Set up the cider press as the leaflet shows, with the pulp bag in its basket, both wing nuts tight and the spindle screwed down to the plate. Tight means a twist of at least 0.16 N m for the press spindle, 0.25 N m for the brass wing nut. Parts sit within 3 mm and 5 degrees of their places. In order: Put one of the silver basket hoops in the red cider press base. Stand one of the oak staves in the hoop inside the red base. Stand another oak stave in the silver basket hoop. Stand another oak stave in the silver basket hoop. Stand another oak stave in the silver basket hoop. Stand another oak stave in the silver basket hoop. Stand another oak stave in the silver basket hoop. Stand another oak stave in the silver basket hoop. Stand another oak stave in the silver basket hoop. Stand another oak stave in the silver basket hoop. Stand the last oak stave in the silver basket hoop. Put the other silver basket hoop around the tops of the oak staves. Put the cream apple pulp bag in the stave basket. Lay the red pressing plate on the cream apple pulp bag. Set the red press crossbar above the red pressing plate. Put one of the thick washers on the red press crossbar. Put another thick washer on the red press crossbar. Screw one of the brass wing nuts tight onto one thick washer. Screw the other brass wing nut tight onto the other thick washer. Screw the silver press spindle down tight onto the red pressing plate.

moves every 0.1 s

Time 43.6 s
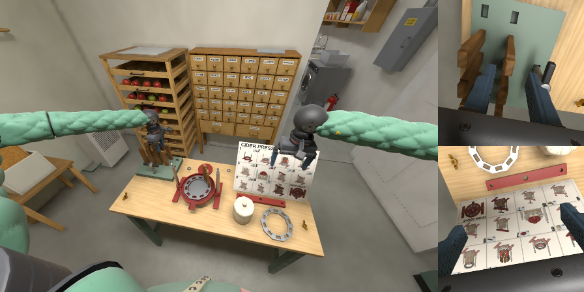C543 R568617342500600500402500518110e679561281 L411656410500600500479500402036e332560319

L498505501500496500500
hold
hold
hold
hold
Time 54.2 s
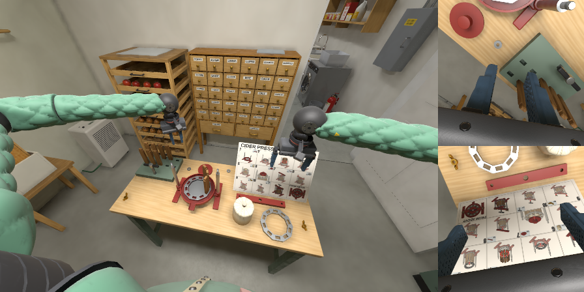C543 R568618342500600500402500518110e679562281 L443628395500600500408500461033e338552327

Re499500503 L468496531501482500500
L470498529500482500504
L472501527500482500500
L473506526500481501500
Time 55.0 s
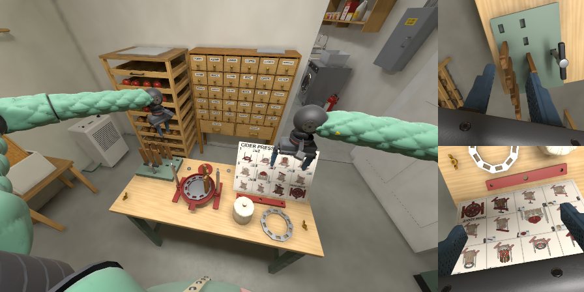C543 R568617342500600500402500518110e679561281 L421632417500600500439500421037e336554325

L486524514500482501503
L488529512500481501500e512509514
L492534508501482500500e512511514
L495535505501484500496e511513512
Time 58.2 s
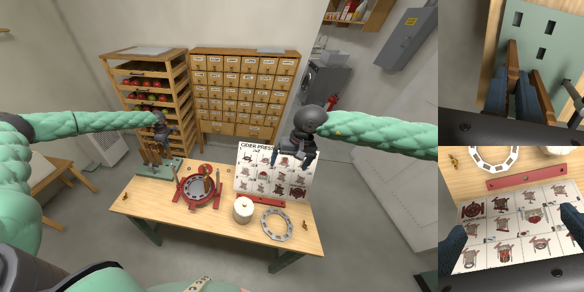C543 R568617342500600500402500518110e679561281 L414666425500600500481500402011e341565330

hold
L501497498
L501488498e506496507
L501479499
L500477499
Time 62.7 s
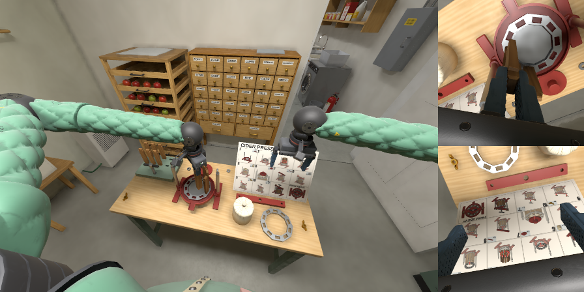C543 R568618342500600500402500518110e678561281 L475638349500600500443500582011e351556341

L501541496500516500500e508519507
L501534497500511499500e507517505
L500524499500506499500e507511504
L499512499e503507502
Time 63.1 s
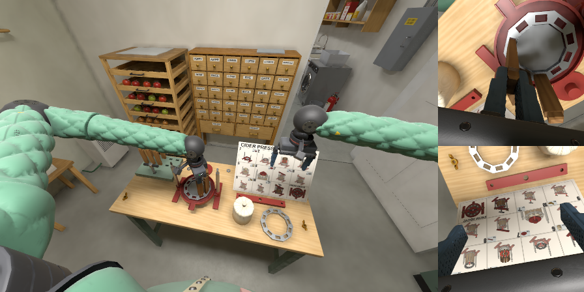C543 R568617342500600500402500518110e678561281 L475651348500600499455501589011e354562343

L500503499501501500500
hold
hold
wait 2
L499499499
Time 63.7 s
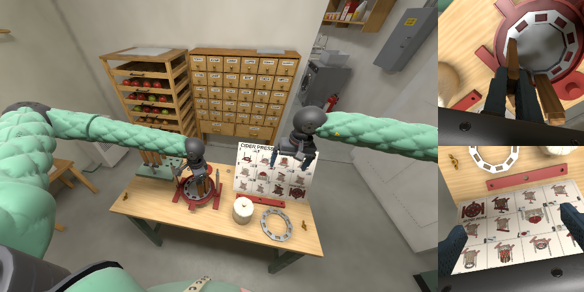C543 R568618342500600500402500518110e678561281 L475652348500600500456500590011e354564343

hold
L499499499
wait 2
L500502499
L500506499
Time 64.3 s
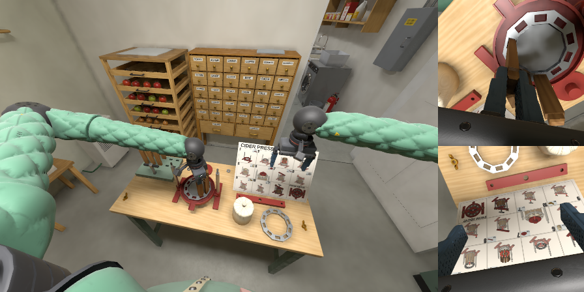C543 R568618342500600500402500518110e678561281 L475653349500600500456500590011e354564343

L500508499
L500509499
L500509499
L500508499
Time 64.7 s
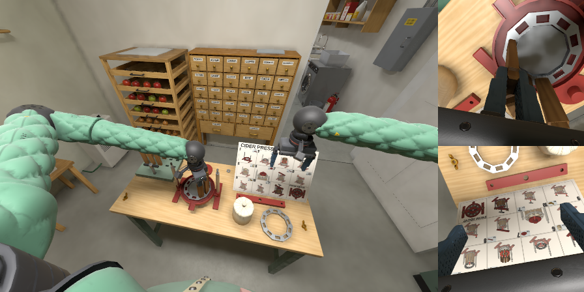C543 R568618342500600500402500518110e678561281 L475657348500600500456500590011e354566343

L499504499
hold
hold
hold
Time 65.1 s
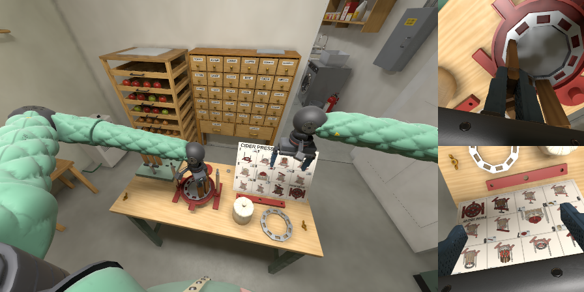C543 R568618342500600500402500518110e678561281 L475659349500600500456500590011e354567343

hold
L500500499500500500521
hold
hold
hold
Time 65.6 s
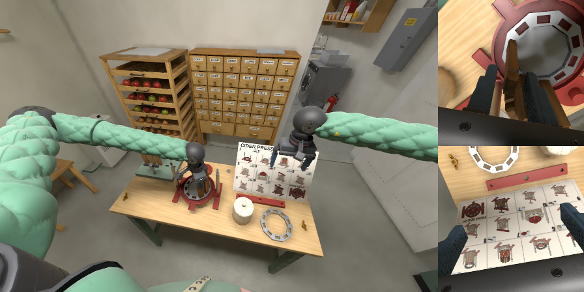C543 R568618342500600500402500518110e678561281 L475659349500600500456500590032e354567343

L500496498
L500482498500499500500
L499467499500497500500e499484500
L499455500500491500500e498479499
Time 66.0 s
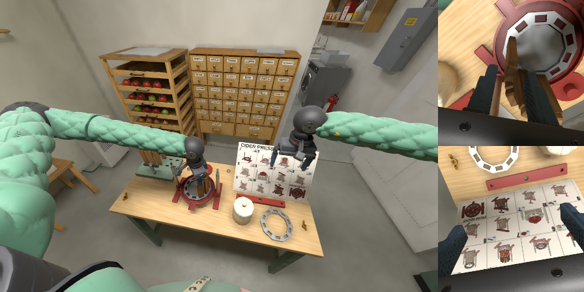C543 R568617342500600500402500518110e678561281 L475649348500600500453500588032e354563342

L498451500500485500500e496479497
L496451502500482500500e494480496
Re499500503 L494452504500480500500e493480494
L491456506500480500500e492483492
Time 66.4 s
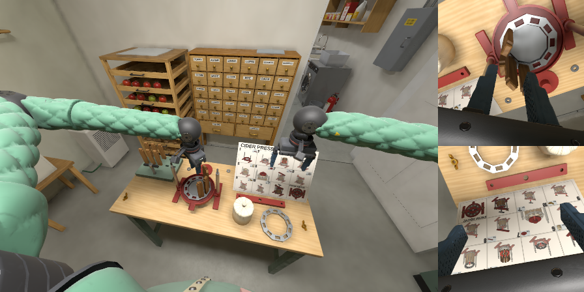C543 R568617342500600500402500518110e678560281 L473629350500600501431500572032e350553339

L488460508499481500500e490485490
L486463511500481500500
L484467513500481500504
L482472514500482500500
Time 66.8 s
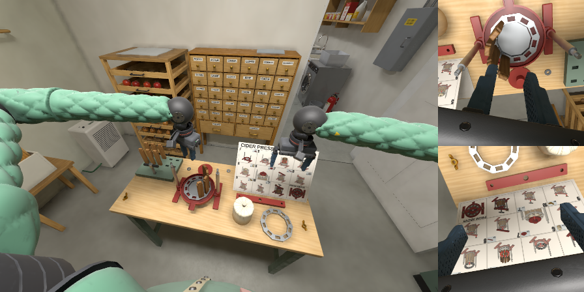C543 R568618342500600500402500518110e678561281 L467614356501600500413500550032e344548334

L479473516500481501500
L477477518500481500500
L474480521500481500497
L472485522500482500500e489497486
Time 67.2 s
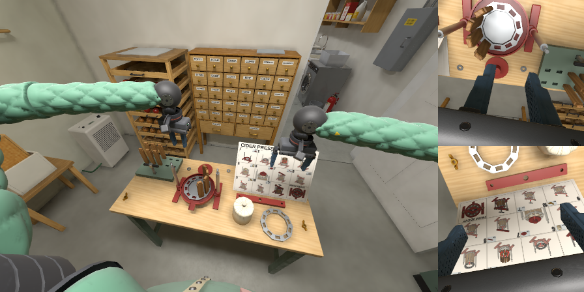C543 R568617342500600500402500518110e678561281 L458606363501600500404500527036e337546326

L469487525500481500500e490497486
L466490527500481500500e490500486
L464494528500481501500e491503488
L462497530500481501500e490505488
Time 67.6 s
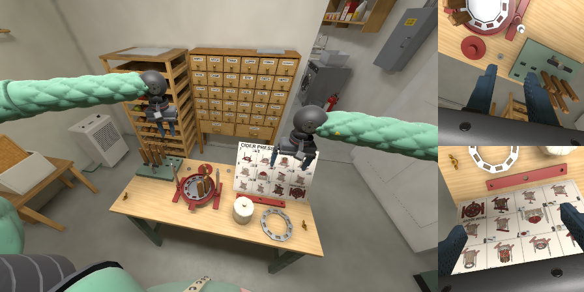C543 R568617342500600500402500518110e679561281 L442602376500600500400500496033e331545318

L462500531501481500500e492504489
L461503531501481500500
L463506530500481501505
L465509529500481501500
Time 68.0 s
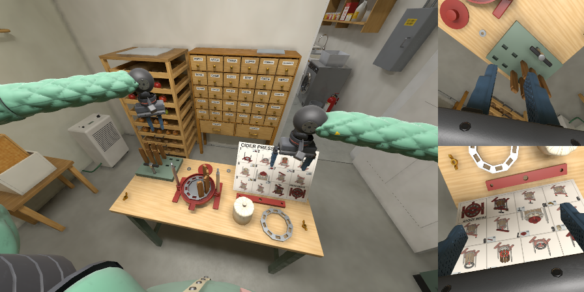C543 R568617342500600500402500518110e679561281 L426604390500600500405500467033e327547312

L468512527501481500500
L470516524501481500500
L472518522501481501497e501503502
L475521519500481501500
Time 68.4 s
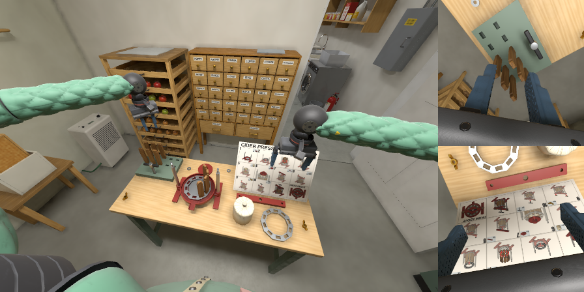C543 R568617342500600500402500518110e679560281 L412612401500600500419500442035e325549309

L479523517500481500500
L481527516501481500500
L482530514501481500500
L485532512501482500500
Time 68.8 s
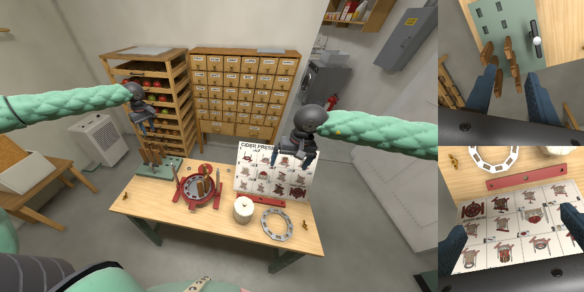C543 R568616342500600500402500518110e679560281 L405622408500600500435500424035e325552309

L487536510500481501500e507508512
L490538508500481501500e508507513
L493541506501481500500e509510513
L495543503501482500500e508513512
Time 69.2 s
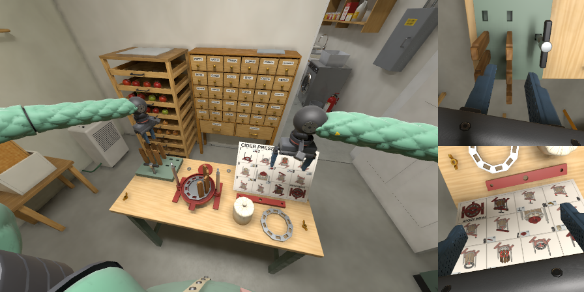C543 R568617342500600500402500518110e679561281 L400643412500600500463500407035e327556312

L496542502501483500500e509514513
L499535501501486500500e509512513
L500526499500490500500e509508513
L501513498500495500500
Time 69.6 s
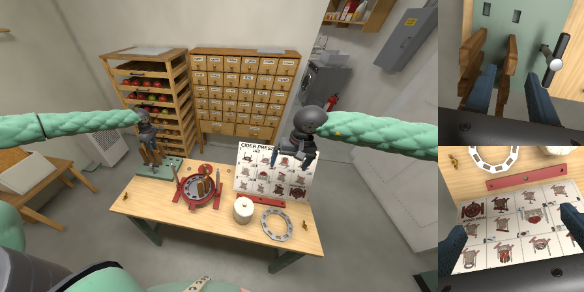C543 R568617342500600500402500518110e679561281 L399657413500600500480500402035e329560314

hold
hold
L500497499
hold
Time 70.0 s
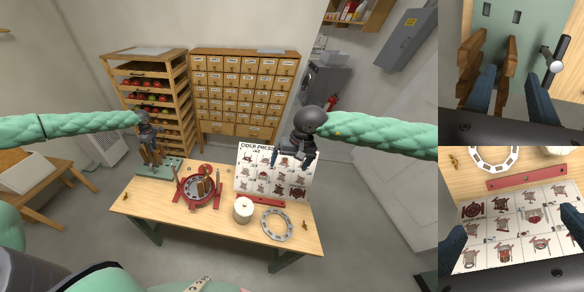C543 R568617342500600500402500518110e679561281 L399658413500600500481500402035e329561315

hold
L501498499
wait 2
L501504498
L501511498
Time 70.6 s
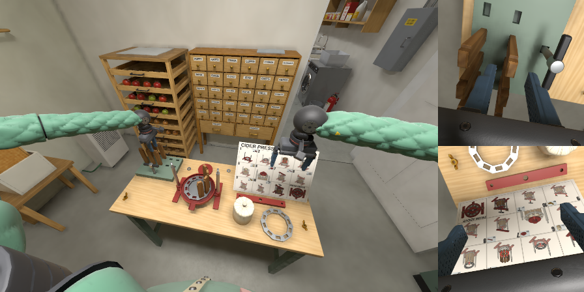C543 R568617342500600500402500518110e679561281 L399659413500600500481500402035e329561315

L501514499
L501512500
L501511499
L501509498
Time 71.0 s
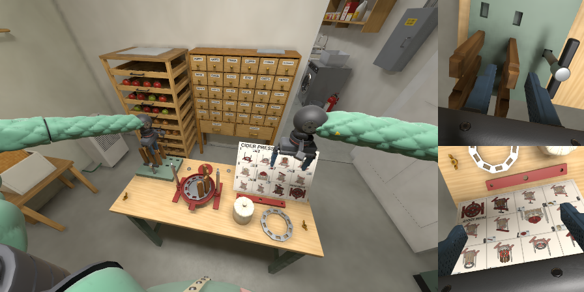C543 R568617342500600500402500518110e679561281 L399664413500600500481500402035e330563316

L501504499
L501500499
hold
L501498498500501500465
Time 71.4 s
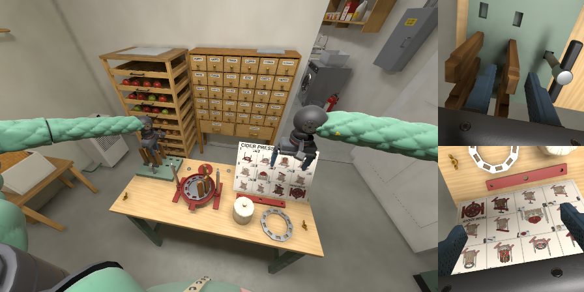C543 R568617342500600500402500518110e679561281 L399667413500600500481500402035e330564316

hold
hold
hold
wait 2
L500497499
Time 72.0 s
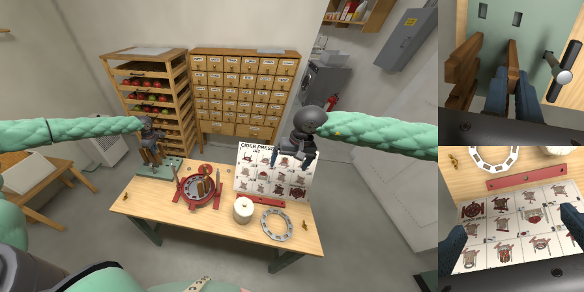C543 R568617342500600500402500518110e679561281 L399667413500600500480500402011e330564316

L500488499
L501479499
L501477499
L501481499
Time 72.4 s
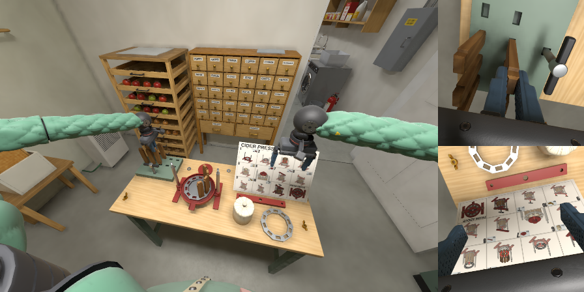C543 R568617342500600500402500518110e679561281 L399660413500600500480500402011e329562315

L501488499
hold
hold
hold
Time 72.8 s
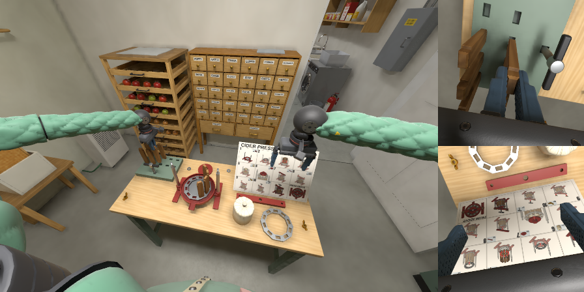C543 R568617342500600500402500518110e679561281 L399658413500600500480500402011e329562315

L500483498501506500500e503493505
L501467497501513500500
L502459497500517500500
L504460496499519501500
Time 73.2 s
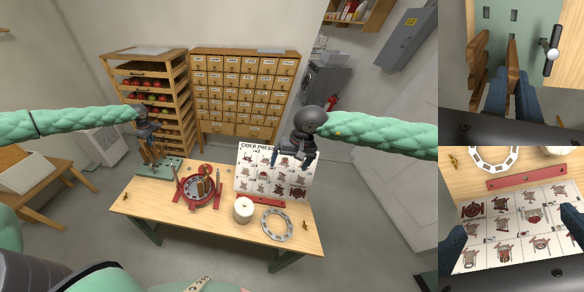C543 R568617342500600500402500518110e679561281 L399647412500600501465501406011e327558312

L505462495500519501500
L506463495500519500500
L507465493500519500500
L508467491500519500500e503491504
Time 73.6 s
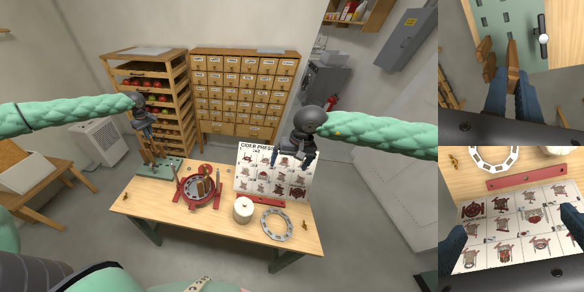C543 R568617342500600500402500518110e679561281 L401632410500600501439500420011e325555310

Re497505504 L510469490500518500500
L512469488500518500500
L513472487499518500500
L514472486499519500500
